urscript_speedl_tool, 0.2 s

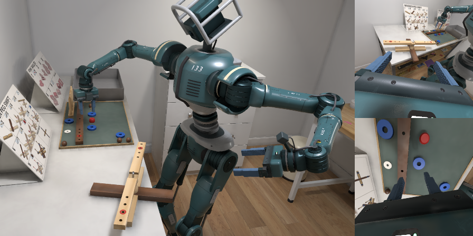R -406 673 1359, 1 100 0, 80 -1 60, 52. L 248 494 736, -86 37 36, 39 0 92, 110. Base. Camera 796, 4 44 90, 100 -10 0

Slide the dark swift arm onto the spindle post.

speedl(in_tool([0.210, -0.047, 0.059, 0.03, 0.01, 1.00]), a=5) # right
rq_move(135) # right
speedl(in_tool([0.000, 0.000, 0.000, 0.00, 0.00, 0.00]), a=5) # left
rq_move(0) # left
set_base([0.000, 0.000, 0.00])
